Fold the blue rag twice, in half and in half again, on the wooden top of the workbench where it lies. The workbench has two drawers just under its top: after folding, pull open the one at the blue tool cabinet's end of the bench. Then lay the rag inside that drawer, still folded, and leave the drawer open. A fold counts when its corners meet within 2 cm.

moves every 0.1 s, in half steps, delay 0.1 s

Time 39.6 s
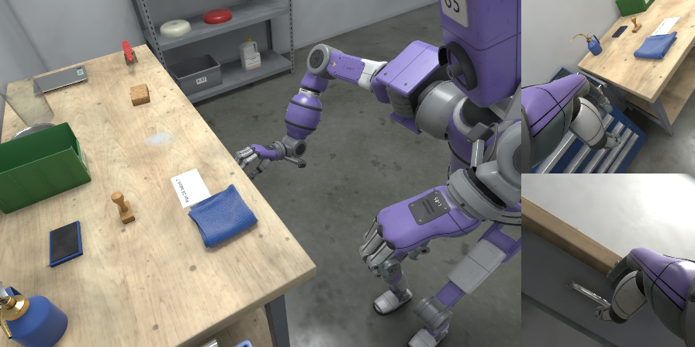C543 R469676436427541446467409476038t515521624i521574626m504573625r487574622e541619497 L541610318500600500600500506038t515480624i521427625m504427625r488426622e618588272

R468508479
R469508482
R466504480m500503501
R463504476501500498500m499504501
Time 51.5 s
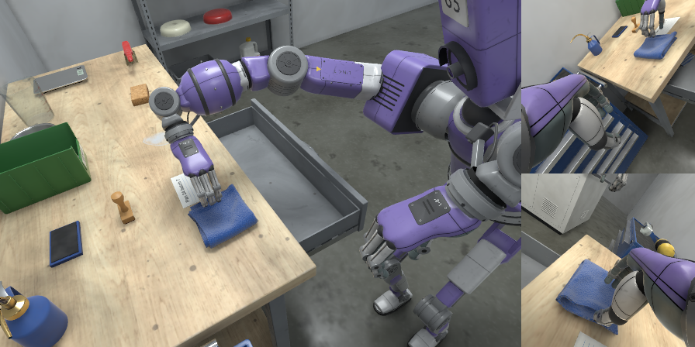C543 R458639384508599485547483413050t515515625i521579625m504579625r487580622e507592434 L541610318500600500600500506038t515480624i521427625m504427625r488426622e618588272

R499536502
R500536500
R500532500
R500524500
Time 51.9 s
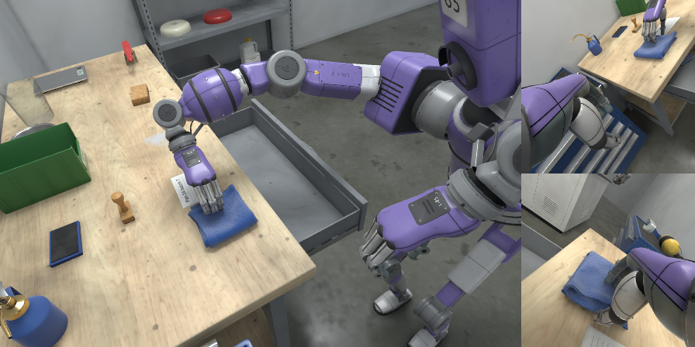C543 R458645384508598485547483413050t515515625i521579625m504579625r487580622e506595435 L541610318500600500600500506038t515480624i521427625m504427625r488426622e618588272

R500516500t500505500i500497500m500497500r500497500
R501510498t500507500i500495500m500495500r500495500
R502508497i500495500m500495500r500495500
R502508497t500506500i500495500m500495500r500495500
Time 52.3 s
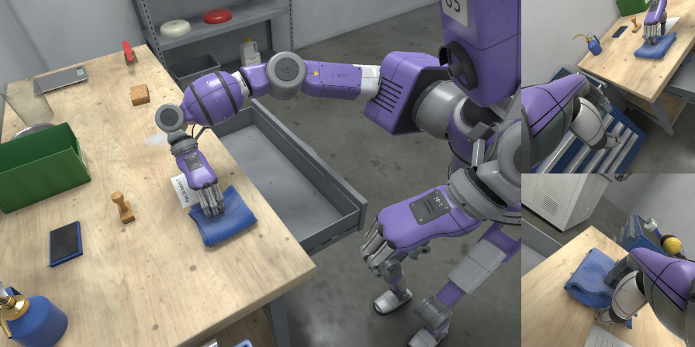C543 R458648383508598485547483413043t515518625i521576625m504576625r488576622e506596435 L541610318500600500600500506038t515480624i521427625m504427625r488426622e618588272

R502508497t500505500i500495500m500495500r500494500
R502508497t500505500i500494500m500495500r500494500
R501506496t500506500i500494500m500495500r500494500
R501506496t500506500i500494500m500495500r500494500
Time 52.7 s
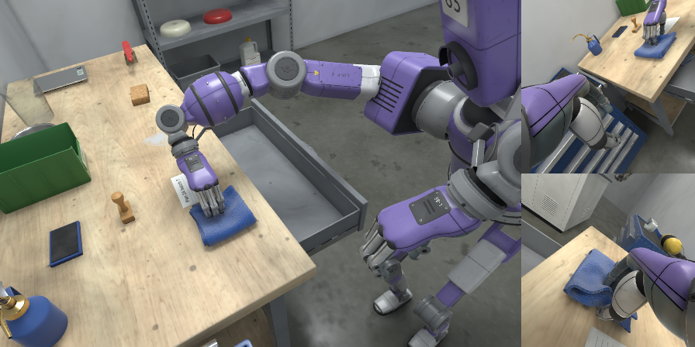C543 R458648383508598484547482413035t515522625i521572626m504572625r487571622e506596435 L541610318500600500600500506038t515480624i521427625m504427625r488426622e618588272

R502506497t500506500i500493500m500495500r500494500
R502506497t500506500i500493500m500495500r500494499
Rt500506499i500492499m500495500r500493499
R501508498t500507499i500492499m500495500r500494500
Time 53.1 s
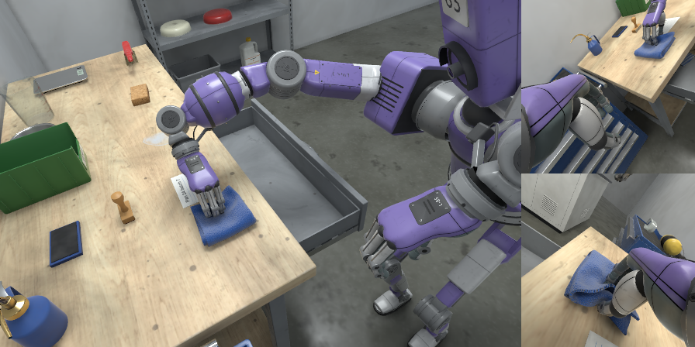C543 R459648381508598484547482414023t515529625i521567626m504567625r487564622e506595435 L541610318500600500600500506038t515480624i521427625m504427625r488426622e618588272

R501508498t500506499i500492499m500495500r500495500
R501508498i500498500m500495500r500494500
R501508498t500505500i500499499m500494500r500494499
R502508497t500506500m500494500r500493499
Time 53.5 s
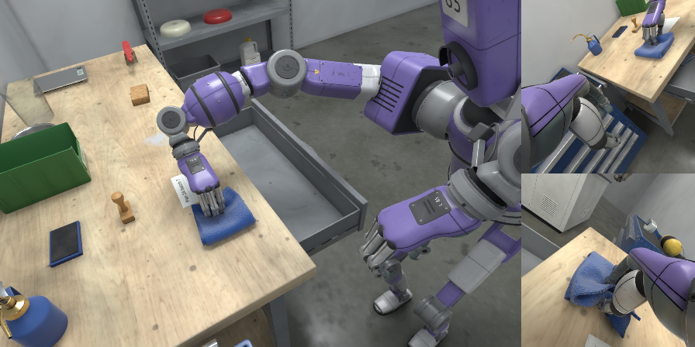C543 R460648380508598484547482414015t515533625i521562626m504562626r487558622e506595435 L541610318500600500600500506038t515480624i521427625m504427625r488426622e618588272

R502510497t500502499m501496499r500494499
Rt502518493i500489497m501494497r500498500
Rt504533485i499480493m501490495
Rt506542477i499475489m501487494
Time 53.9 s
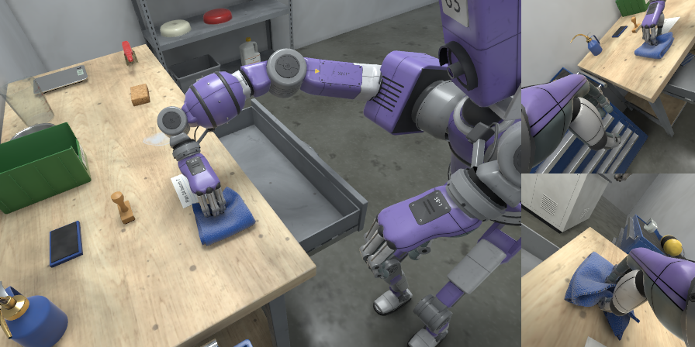C543 R460648380508598484547482414009t515535624i521560625m504558625r487553622e507594435 L541610318500600500600500506038t515480624i521427625m504427625r488426622e618588272

R500506500
R501498498
R502484494i500477490e502498504
R506466487e503494507
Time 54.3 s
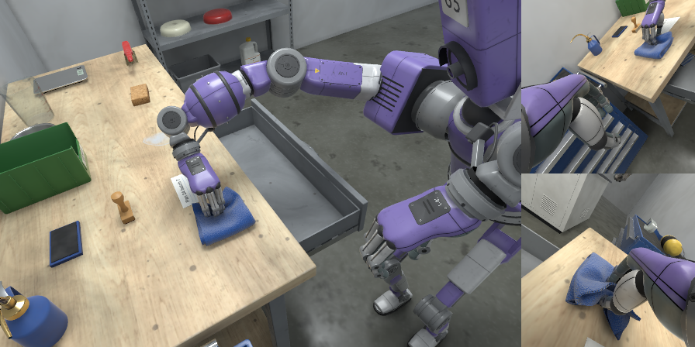C543 R460647380508598484547482413006t515538624i520559625m504558625r487553622e507594435 L541610318500600500600500506038t515480624i521427625m504427625r488426622e618589272

R508450484e504480498
R510442485e506472494
R510438485
R511432491
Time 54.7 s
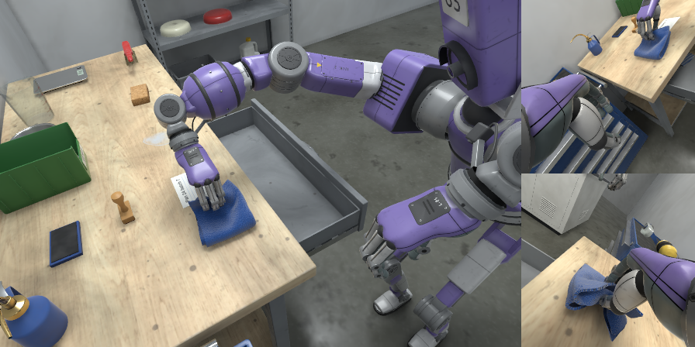C543 R461639377508598485547483413006t515538624i522558625m505559625r487553622e507591435 L541610318500600500600500506038t515480624i521427625m504427625r488426622e618588272

R512426496
R515420503
R515420503
R513432502e509480501
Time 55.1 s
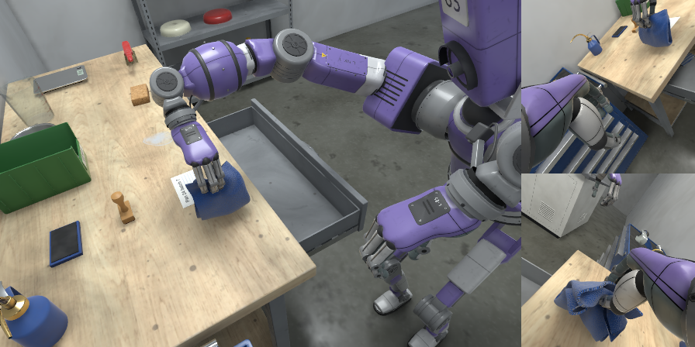C543 R465621376508598485547483413006t515538624i522558625m505559625r487553622e510584435 L541610318500600500600500506038t515480624i521427625m504427625r488426622e618588272

R509454501e503494502
R503476502
hold
hold
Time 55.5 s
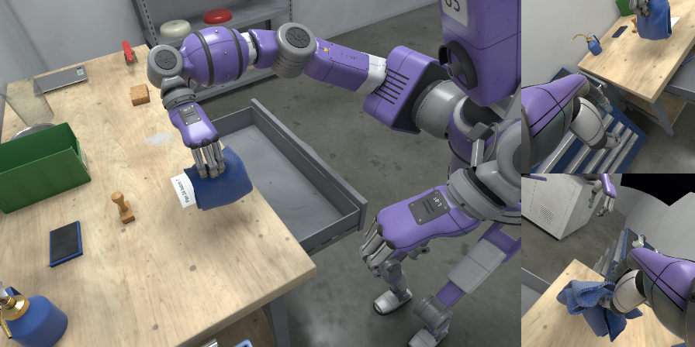C543 R466613376508598485547483413006t515538624i522558625m505559625r487553622e511581435 L541610318500600500600500506038t515480624i521427625m504427625r488426622e618588272

hold
hold
hold
hold
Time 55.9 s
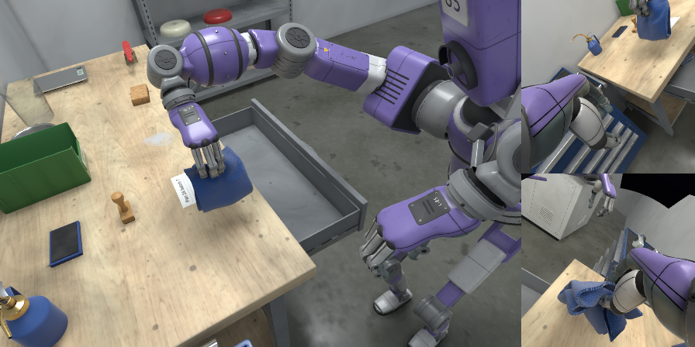C543 R466613376508598485547483413006t515538624i522558625m505559625r487553622e511581435 L541610318500600500600500506038t515480624i521427625m504427625r488426622e618588272

hold
hold
hold
hold
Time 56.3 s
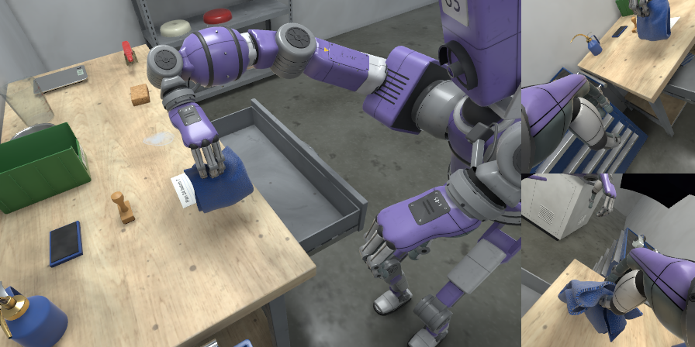C543 R466613376508598485547483413006t515538624i522558625m505559625r487553622e511581435 L541610318500600500600500506038t515480624i521427625m504427625r488426622e618588272

hold
hold
hold
hold
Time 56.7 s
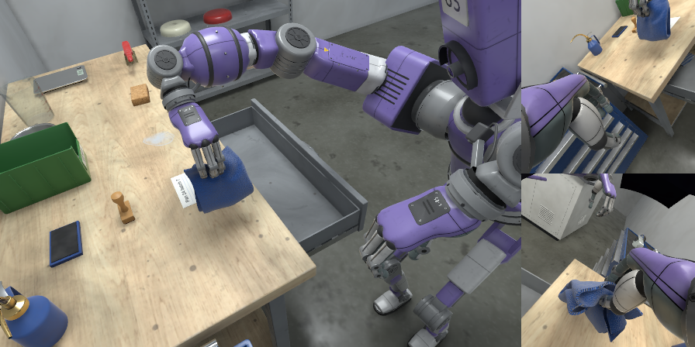C543 R466613376508598485547483413006t515538624i522558625m505559625r487553622e511581435 L541610318500600500600500506038t515480624i521427625m504427625r488426622e618588272

hold
R512498508498500499500
R528498519497500498500
R552496537492500497500i498477489
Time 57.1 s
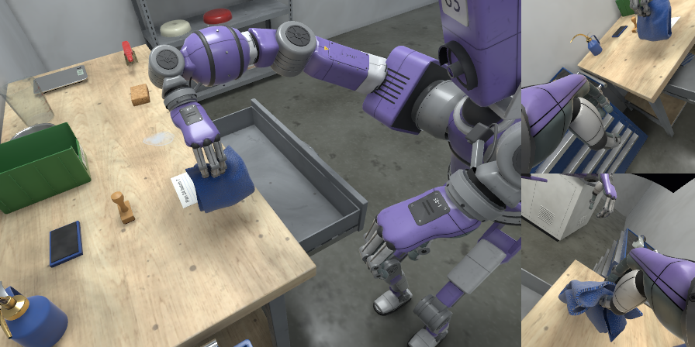C543 R468613377509598484547482414006t515538624i522558625m505559625r487553622e511580437 L541610317500600500600500506038t515480624i521427625m504427625r488426622e618588272

R572496547489500495500
R583500555486500493500
R588506558487500491500
R585518556487500491500e543544612
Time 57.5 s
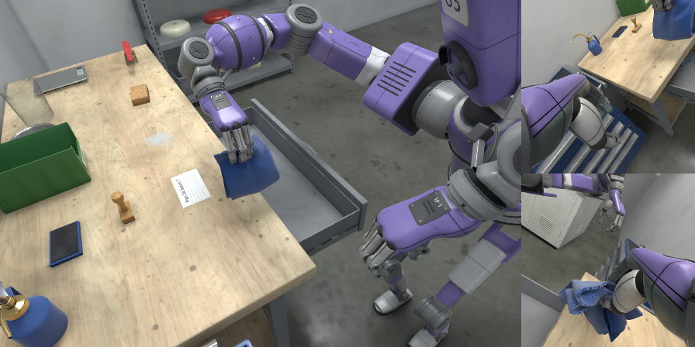C543 R483613387512596476546473415006t515538623i521559625m505559625r487553622e518578459 L541610317500600500600500506038t515480624i521427625m504427625r488426622e619588272

R582534554487500491500
R580544553487500491500
R578554552488500492500
R563562542490498493500t506538479
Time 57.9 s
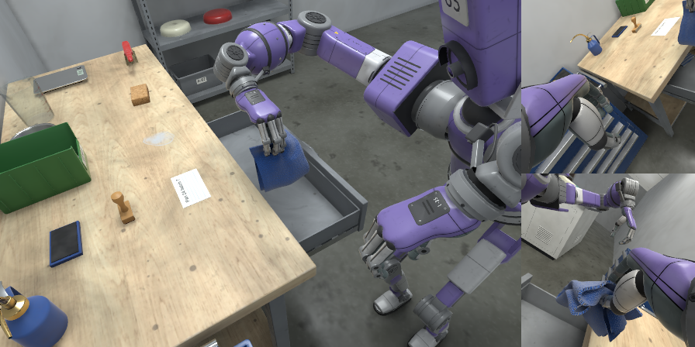C543 R501620398517593467544463418006t515539623i521559625m505559626r487553622e528589482 L541610318500600500600500506038t515480624i521427625m504427625r488426622e619588272

R547576531493498493500i499476489
R527590518
R511598509498500499500m500486493r500499499
R500598507
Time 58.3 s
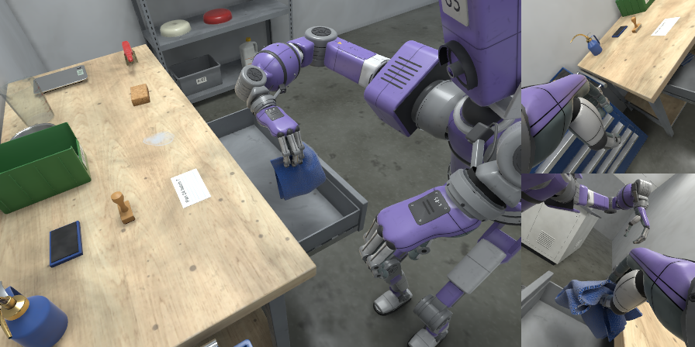C543 R509637403520591463543458420006t515539623i521560626m504559626r487553622e535604492 L541610318500600500600500506038t515480624i521427625m504427625r488426622e619588272

R494594508
R488582521503500502500
R483572532
R478560541505500503500
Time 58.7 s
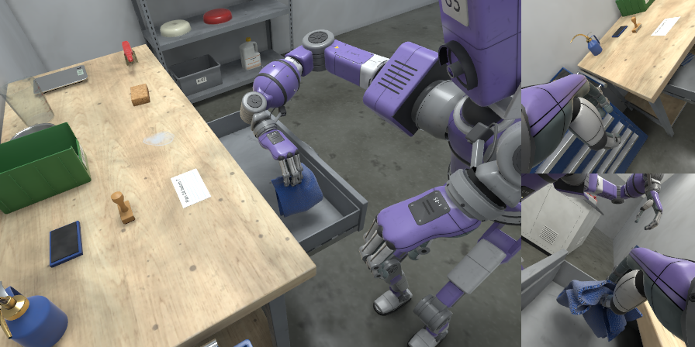C543 R508656406519591464543459420005t515539623i520560626m503559626r487553621e535607492 L541610317500600500600500506038t515480624i521427625m504427625r488426622e618588272

R475556546506500502500
R474554547506500502500
R474554547507500504500
R475550546507500504500
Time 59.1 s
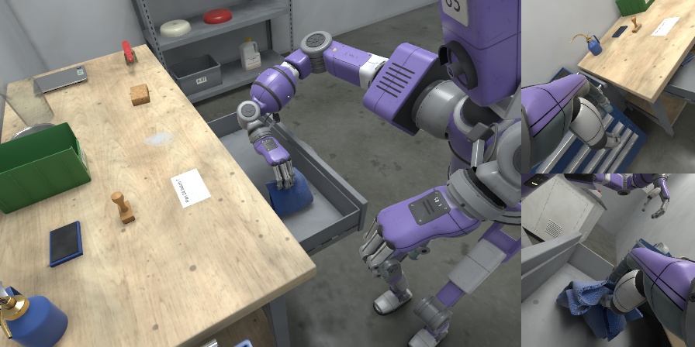C543 R503668416518592467544462419006t515539623i520560626m503559626r487553621e534608492 L541610318500600500600500506038t515480624i521427625m504427625r488426622e619588272

R476550544508500503500e491504496
R477542542511500505500
R479536539513500506500
R480528534513500509500
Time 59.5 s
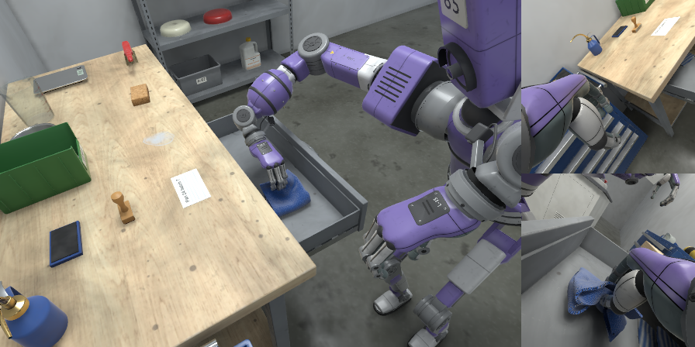C543 R497678426515595472545469416006t515539623i520559626m503559626r487553621e533609491 L541610318500600500600500506038t515480624i521427625m504427625r488426622e618589272

R480526534518500509500
R481522533518500509500i499475489m501486494
R483522532516500508500
R487516523510500507500
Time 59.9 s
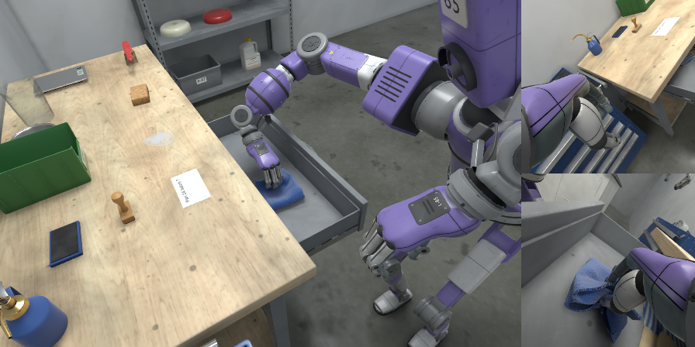C543 R493683433509598483547481414005t515539624i521559626m503558625r487553621e532608490 L541610318500600500600500506038t515480624i521427625m504427625r488426622e618589272

R492512516507500504500r501499500
R497506508505500503500t505539478
hold
Rr500499500
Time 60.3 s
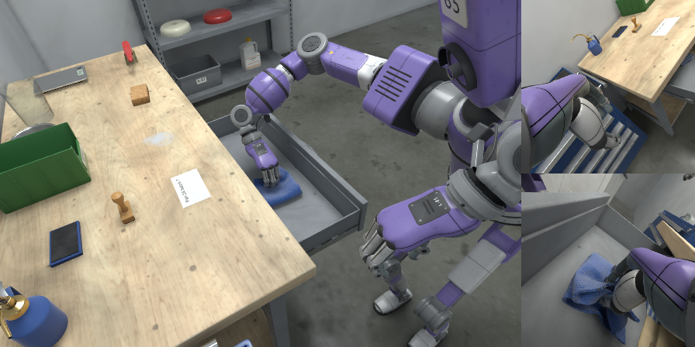C543 R492685436506599487547486413005t515538624i522558626m503558625r488552621e532608490 L541610318500600500600500506038t515480624i521427625m504427625r488426622e618589272

hold
Rt505538479
Rt503526487i498486493m501494496r499506501
Rt501500498i499504499m501508499r500513501
Rt500481501i499517500m501515500r500523500
Rt500477501i500517500m500517501r500517500
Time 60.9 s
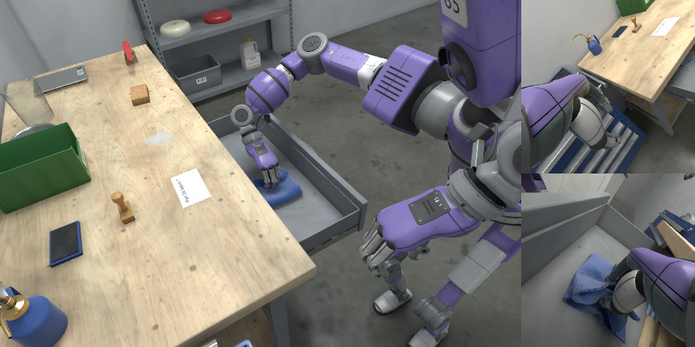C543 R492685436506599488547486413011t515537623i521562625m504563624r487561622e532608490 L541610318500600500600500506038t515480624i521427625m504427625r488426622e618589272

Rt500478501i500516500m500515501r500512499
Rt500492500i500510500m500510500
Rt500499500i500504500m500506500
Rt500502500i500498500r500501500
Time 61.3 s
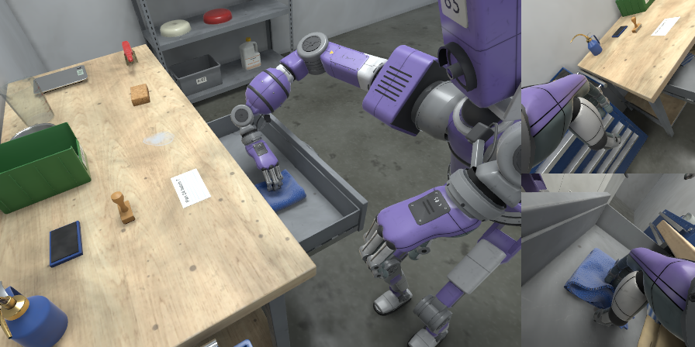C543 R492685436506599488547486413052t515515624i521581625m504581625r487577621e532608490 L541610318500600500600500506038t515480624i521427625m504427625r488426622e618589272

Ri500496500m500501500
Ri500496500m500499500
Ri500497500m500498500
Rm500497500
R500498500i500498500m500497500
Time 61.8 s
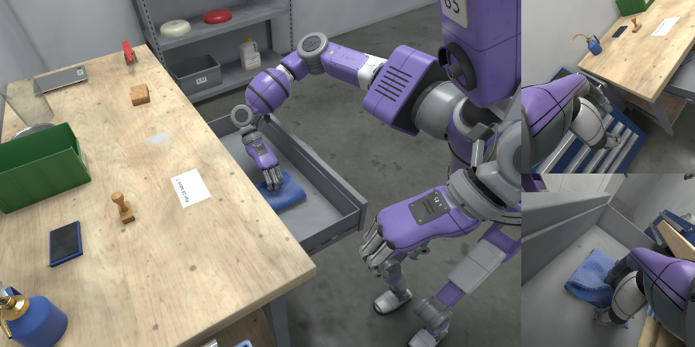C543 R492685436506599488547486413048t515516624i521578625m504581625r487577621e532608490 L541610318500600500600500506038t515480624i521427625m504427625r488426622e618589272

Rm500497500
hold
Ri499500500
Ri500501500
R499498502
R499490502
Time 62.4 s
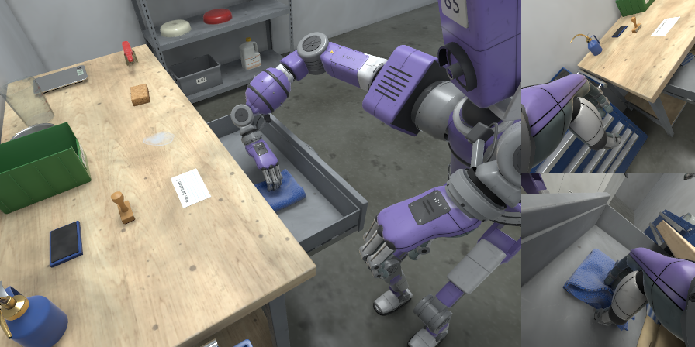C543 R492685436506599488547486413046t515516624i521576625m504577625r487577621e532608490 L541610318500600500600500506038t515480624i521427625m504427625r488426622e618589272

R498480503
R497464505
R496448507
R493436510
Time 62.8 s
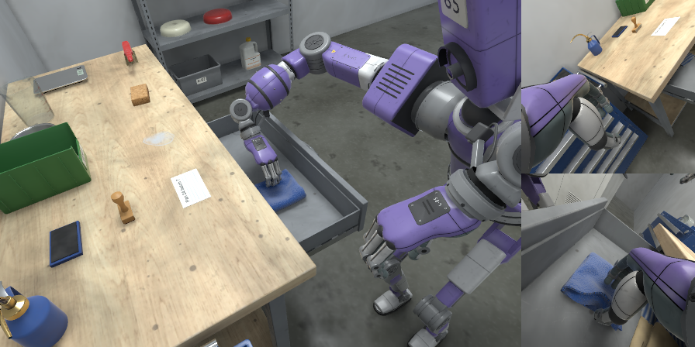C543 R491679437506599488547486413046t515516624i521577625m504577625r487577621e534609492 L541610318500600500600500506038t515480624i521427625m504427625r488426622e618589272

R493430514
R492428516
R492432516
R491446513
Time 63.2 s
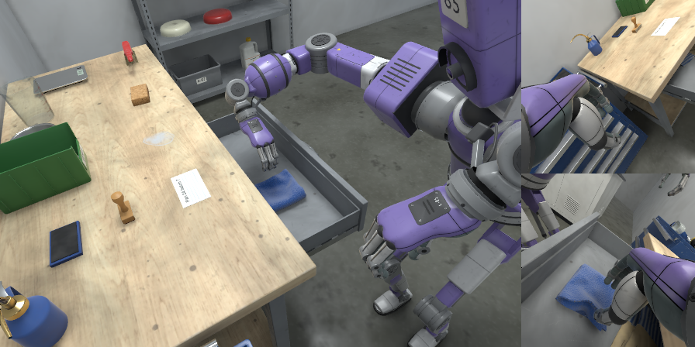C543 R490665440506599488547486413046t515516624i521577625m504577625r487577621e537610494 L541610318500600500600500506038t515480624i521427625m504427625r488426622e618589272

R494462508
R498482503
hold
hold
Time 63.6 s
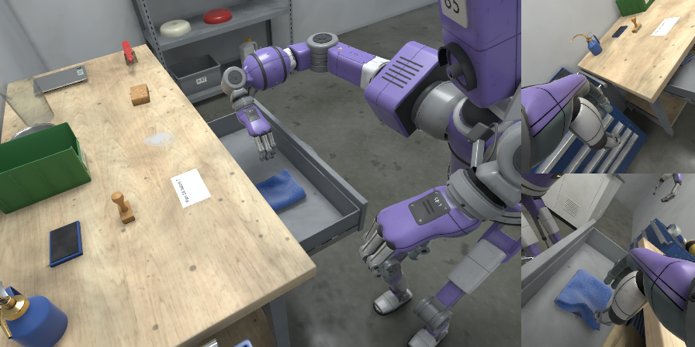C543 R489658442506599488547486413046t515516624i521577625m504577625r487577621e538610495 L541610318500600500600500506038t515480624i521427625m504427625r488426622e618589272

hold
R500518500503500499500
R501538498504500501500
R504560498508500503500
R504576498508502506500
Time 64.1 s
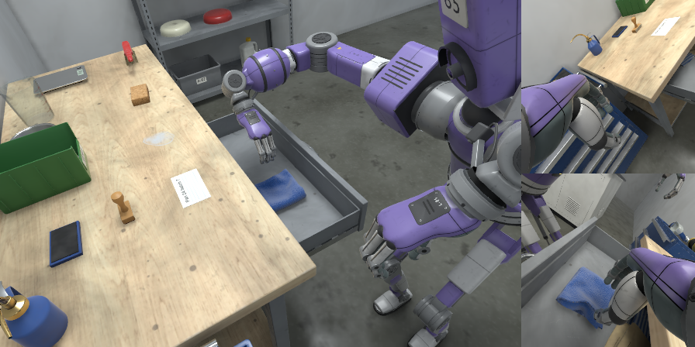C543 R489661442506599490547488413046t515516624i521577625m504577625r487577621e537609494 L541610318500600500600500506038t515480624i521427625m504427625r488426622e618589272

R504574498507502504500
R503564499505500503500
R501550498
R500540500502500501500
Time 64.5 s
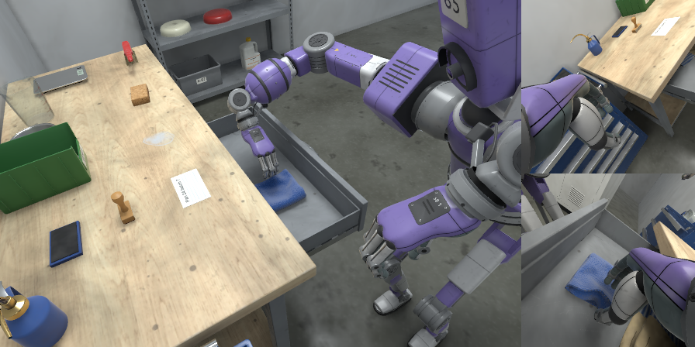C543 R489676441504600495547494412046t515516624i521577625m504577625r487577621e536609493 L541610318500600500600500506038t515480624i521427625m504427625r488426622e618589272

R500532500
R500528500
R500518500
hold
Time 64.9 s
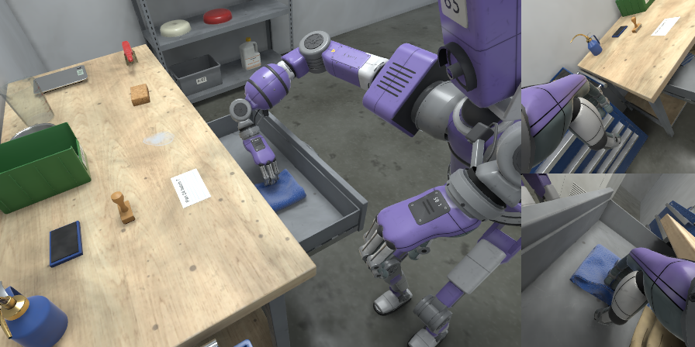C543 R489684441503600496547495412046t515516624i521577625m504577625r487577621e533608491 L541610318500600500600500506038t515480624i521427625m504427625r488426622e618589272

R499494502
R498480503
R498460503
R498446503
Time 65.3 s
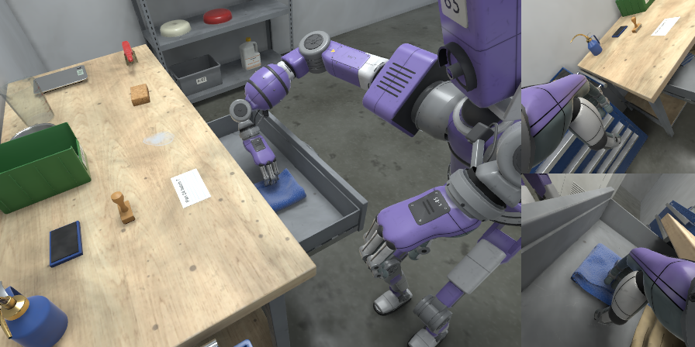C543 R489684442503600495547495412046t515516624i521577625m504577625r487577621e534608491 L541610318500600500600500506038t515480624i521427625m504427625r488426622e618589272

R497448505
R496452507
R493440514500504500500
R490422519500508500500
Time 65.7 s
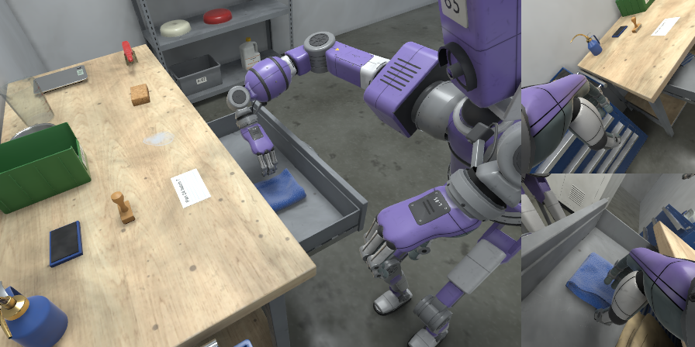C543 R488672443503600495547495412046t515516624i521577625m504577625r487577621e537609494 L541610318500600500600500506038t515480624i521427625m504427625r488426622e618589272

R483412525500510500500
R481410528501512498500
R480410530501516498500
R481412528501516498500
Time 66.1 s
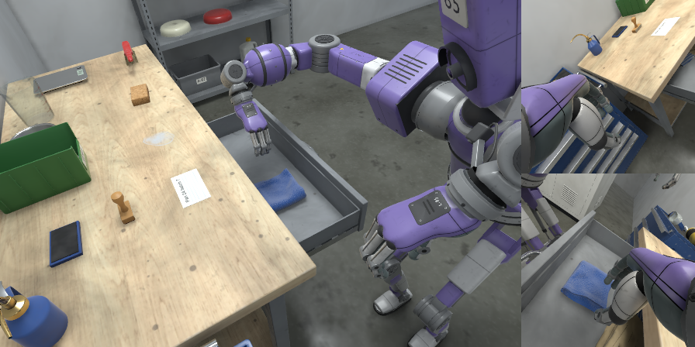C543 R485654448502600495541494409046t515516624i521577625m504577625r487577621e539611495 L541610318500600500600500506038t515480624i521427625m504427625r488426622e618589272

R485428523500512500500
R488444518500508500500
R493472510
hold
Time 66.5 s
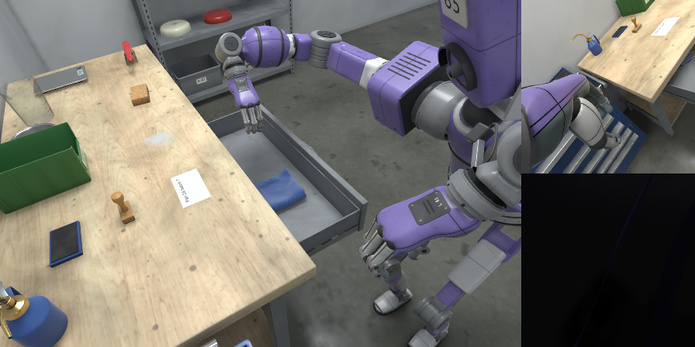C543 R482639453502600495532494405046t515516624i521577625m504577625r487577621e538607495 L541610317500600500600500506038t515480624i521427625m504427625r488426622e618589272

hold
hold
R505510489502510501500t500503500i500497500m500497500r500497500
R510522478502518501500t500505500i500495500m500495500r500495500
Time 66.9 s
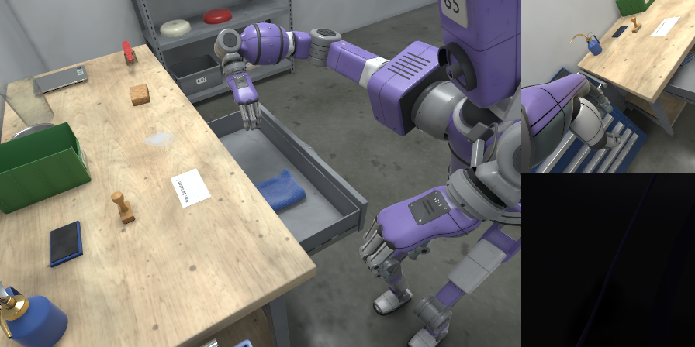C543 R482638453502600495532494405046t515516624i521577625m504577625r487577621e538606495 L541610318500600500600500506038t515480624i521427625m504427625r488426622e618589272

R516534465503528499500i500495500m500495500r500495500
R520542456503534499500t500504500i500495500m500495500r500495500
R524548449502538501500t500504500
R524548449502538501500t500510498i500495499m500498499
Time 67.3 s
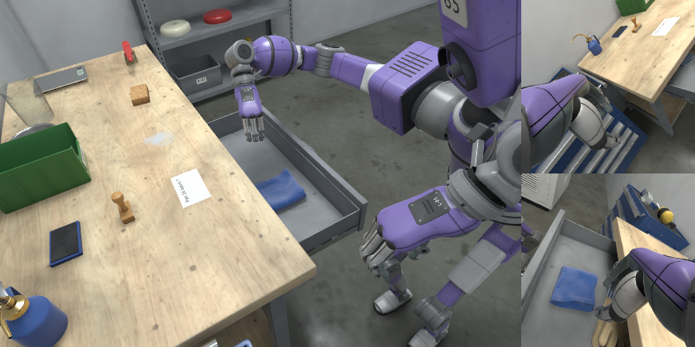C543 R485645445501600497510497401034t516522624i521570625m504570625r487571621e542618497 L541610318500600500600500506038t515480624i521427625m504427625r488426622e618589272

R523548451502540501500t499501500i500499500m500499500
R522548452502538501500t500506499i500496500m500498500
R521556454503534499500t500497501i500502501m500500501
R519566457501528498500i500502500
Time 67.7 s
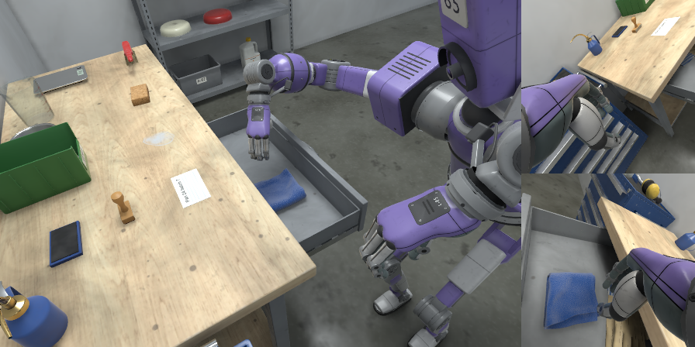C543 R490654436500600499485499401027t515527624i521567625m504568625r487570621e548631498 L541610318500600500600500506038t515480624i521427625m504427625r488426622e618589272

R514576461500522500500m500501500
R512582464500520500500
R510578471502516501500
R507568478501510503500
